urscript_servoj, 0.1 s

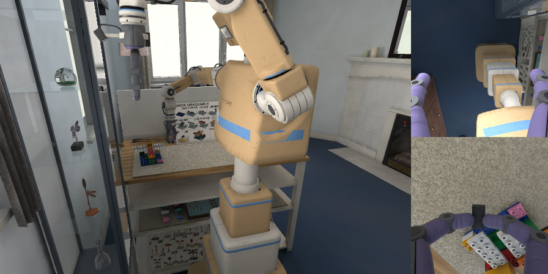R joints 81 83 -105 101 -66 -5 51, 262 -524 109, 0 1 -100, 55 83 1, 10, tips 0 -15 130, 0 12 131. L joints 154 -5 -144 64 -84 77 -140, 397 182 546, 4 0 -100, 0 -100 0, 126, tips 0 75 146, 0 -74 147. Torso joints 583. Base. Camera 370 802 641, -22 -91 -35, -97 24 -1
servoj([1.4144, 1.4487, -1.8341, 1.7682, -1.1526, -0.0919, 0.8869]) # right
rq_move(235) # right
set_thumb([0.000, -0.015, 0.130]) # right
set_index([0.000, 0.012, 0.131]) # right
servoj([2.6854, -0.0867, -2.5192, 1.1237, -1.4708, 1.3457, -2.4484]) # left
rq_move(0) # left
set_thumb([0.000, 0.075, 0.146]) # left
set_index([0.000, -0.074, 0.147]) # left
set_torso([0.583])
set_base([0.000, 0.000, 0.0000])

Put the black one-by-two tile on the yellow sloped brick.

servoj([1.4436, 1.3619, -1.8111, 1.6515, -1.1987, -0.0562, 0.6944]) # right
rq_move(242) # right
set_thumb([0.000, -0.014, 0.129]) # right
set_index([0.000, 0.010, 0.129]) # right
set_base([0.000, 0.000, 0.0002])
